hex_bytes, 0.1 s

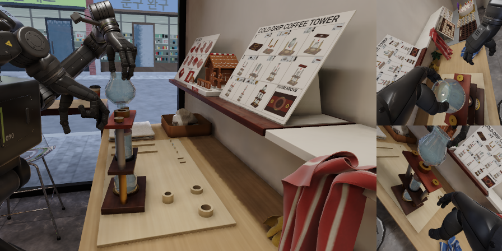R -272 187 636, 0 100 0, 83 0 56, 65, tips 15 7 125, 23 87 126, 7 87 125, -10 40 66, -21 39 59. L -219 68 827, 0 100 0, -76 0 65, 51, tips 15 -11 124, 24 -77 125, 6 -76 125, -11 -42 56, -22 -41 51. Base. Camera 1281, 1 27 96, 100 -2 0

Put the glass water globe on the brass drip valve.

80080080080080080051180080080080080080080080080080080080080080080080180684F80B7F78009EF800800800800800800800800800800800800800800800800800800
